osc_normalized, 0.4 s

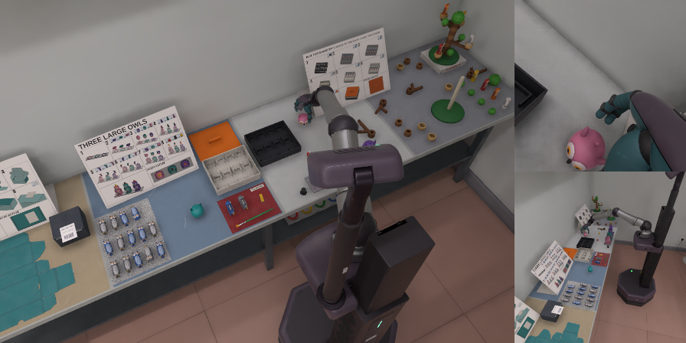R 785 -226 50, 0 1 -100, 99 10 0, 75, tips 15 1 124, 24 92 126, 7 92 125, -10 40 66, -21 39 60. Base. Camera -401 495 1526, 54 -21 -81, -43 -90 -5

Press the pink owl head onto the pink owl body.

[-0.006, 0.000, -0.100, -0.010, -0.001, 0.000, -0.57, 0.000, 0.000, 0.000, 0.000, 0.000, 0.000, 0.000, 0.000, 0.000, 0.000, 0.000, 0.000, 0.000, 0.000, 0.000, 0.000, 0.000, 0.000]
